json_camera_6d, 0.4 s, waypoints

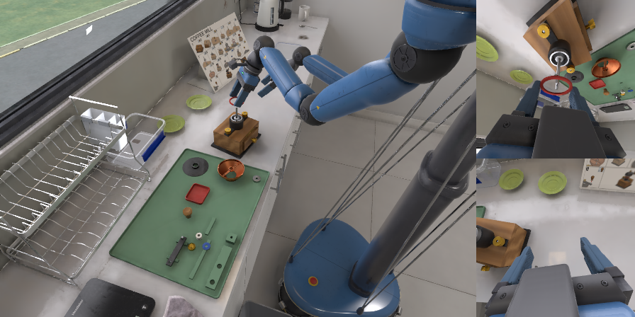R 114 -323 1346, -65 43 63, 20 -70 69, 94. L -8 -234 1160, -45 71 55, 26 69 -68, 58. Base. Camera 1737, 1 -70 -71
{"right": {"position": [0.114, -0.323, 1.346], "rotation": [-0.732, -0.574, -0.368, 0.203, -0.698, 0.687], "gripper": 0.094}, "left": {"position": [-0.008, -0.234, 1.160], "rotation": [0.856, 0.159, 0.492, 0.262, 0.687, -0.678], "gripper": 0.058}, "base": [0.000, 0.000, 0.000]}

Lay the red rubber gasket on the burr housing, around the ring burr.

{"right": {"position": [0.114, -0.323, 1.345], "rotation": [-0.730, -0.580, -0.361, 0.215, -0.697, 0.684], "gripper": 0.094}, "left": {"position": [-0.011, -0.201, 1.191], "rotation": [0.856, 0.158, 0.492, 0.261, 0.689, -0.676], "gripper": 0.048}, "base": [0.000, 0.000, 0.000]}
